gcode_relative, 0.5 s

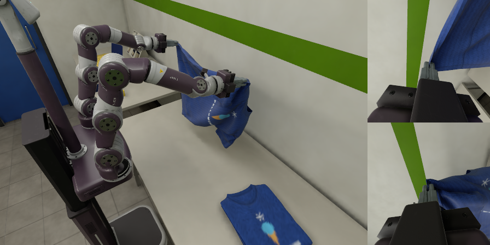R 613 -290 612, 98 -1 -21, -21 0 -98, 4. L 625 271 615, 98 -1 -21, -21 0 -98, 3. Base. Camera 31 -840 1034, 38 68 -63, 85 -52 -5

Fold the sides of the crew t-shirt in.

T1 G91 G1 X0.0 Y0.0 Z0.0 A0.0 B0.0 C0.0 S0.0
T2 G91 G1 X0.0 Y0.0 Z0.0 A0.0 B0.0 C0.0 S5.1
